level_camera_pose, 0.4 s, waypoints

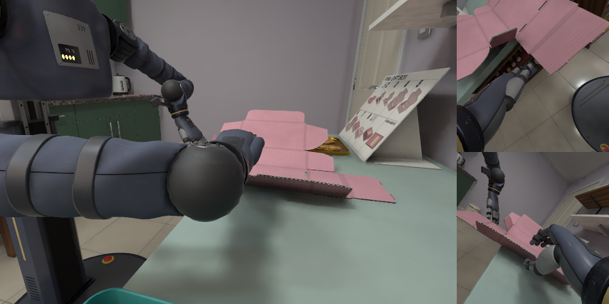R 13 153 409, 16 72 68, 16 -69 70, 40, tips 15 24 124, 20 75 125, 5 82 126, -12 86 122, -27 97 106. L -152 231 745, -28 95 11, -88 -30 37, 30, tips 56 -104 75, 27 -143 97, 4 -154 102, -17 -145 97, -40 -123 85. Base. Camera 1011, 0 27 96, 100 -1 0
R503538352516572568516431570040t500500500i500500500m500500500r500500500l500500500 L462558436472595511412470537030t500500500i500500500m500500500r500500500l500500500 B500500500

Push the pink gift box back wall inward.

R503534349514580558519440578046t500493501i500503500m499496500r500493500l499499501 L466565440494600503408493538030i500499499r500501501
